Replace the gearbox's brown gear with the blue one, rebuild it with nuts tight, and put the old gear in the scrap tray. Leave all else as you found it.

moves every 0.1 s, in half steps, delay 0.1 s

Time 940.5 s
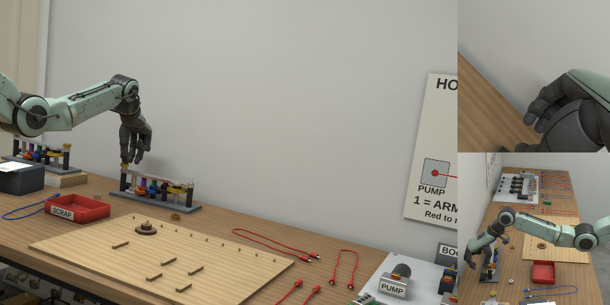C510 R433585657500600500530500595027t523535648i531580650m508581650r486549579e383545556

R513502475500496500500
R504502472t496495501
R493502471500498500500t497492502
R484502475t499491502
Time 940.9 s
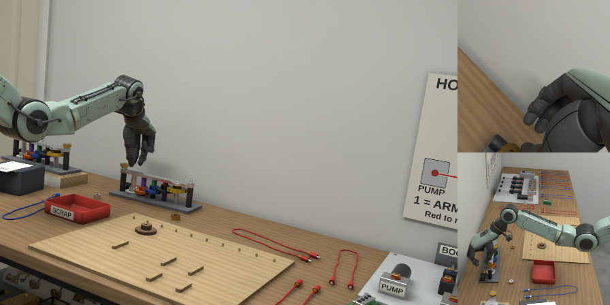C510 R435585652500600500528500596023t517538647i531580650m508581650r486549579e385547553

R475504484499496502500t502490502
R469502494t504491501
R467502507t506495501
R473502517500498500500t507499500
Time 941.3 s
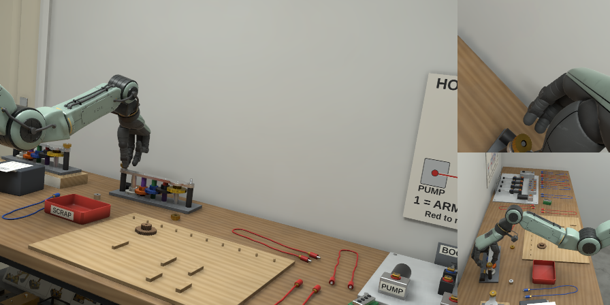C510 R431585649500600500526500596036t514526649i531580650m508581650r486549579e383552550

R479500525500496500500t507503500
R491500529t505507500
R504498530500498500500t503510499
R513500526500498500500t500511499
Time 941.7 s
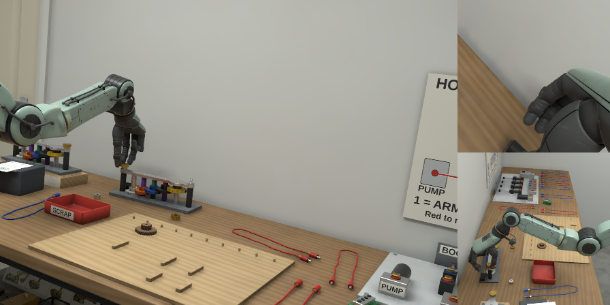C510 R427585654500600500524500597038t523524650i531580650m508581650r486549579e381550552

R523498517t498510498
R528500506501498498500t496507499
R529498493501496498500t494504499
R525500484t496500500
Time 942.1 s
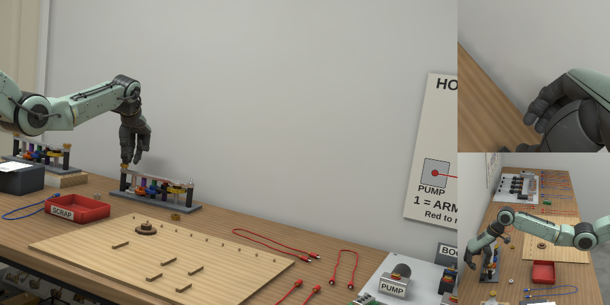C510 R432585657500600500523500597026t522536648i531580650m508581650r486549579e384544556

R514500478502498501500t496496501
R505500475502496501500t498495501
R495500472t499493501
R484502475498498499500t500492501
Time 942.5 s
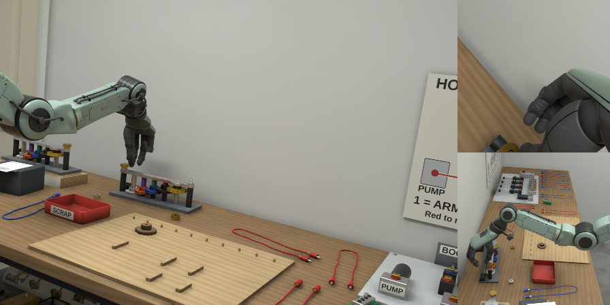C510 R435585653500600501520499598024t517538648i531580650m508581650r486549579e386546553

R475502484t502491502
R467502493499496502500t504492502
R466502504t506495501
R471504516499498502500t507499500
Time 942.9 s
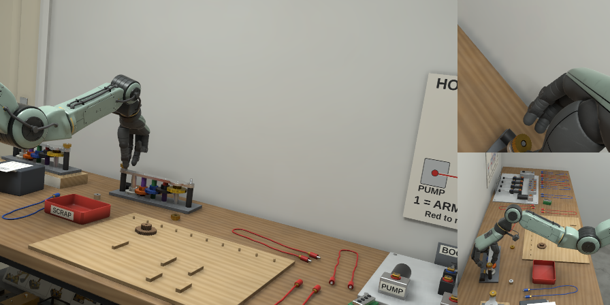C510 R431585649500600500518500598035t515527649i531580650m508581650r486549579e384551550

R479502525500498500500t507503500
R488500530500498500500t505507499
R500498530500498500500t503509499
R513498526500498500500t500510499
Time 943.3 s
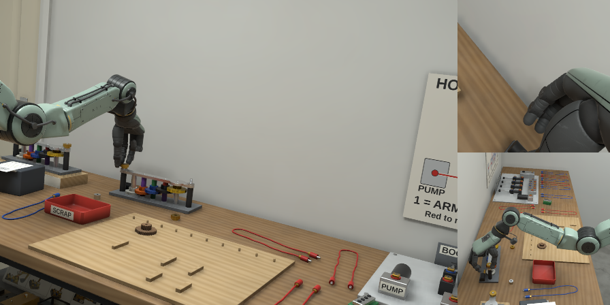C510 R426585654500600500517500599036t524526649i531580650m508581650r486549579e382549552

R523500517502498501500t498506499
R526500507502498501500t496503499
R527500497501496498500t494502500
R526500487t494499500
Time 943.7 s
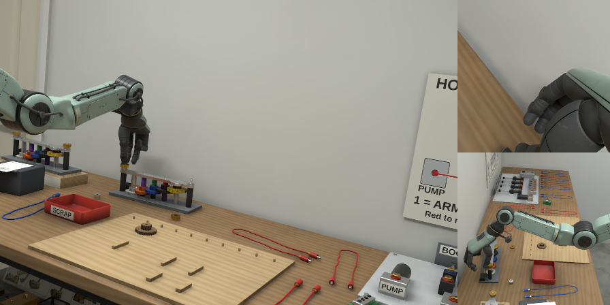C510 R431585657499600500515500599027t523535648i531580650m508581650r486549579e385543556

R517502477500498500500t495497501
R508502473500498500500t496495501
R498502471500496500500t497492501
R488502473t499491501
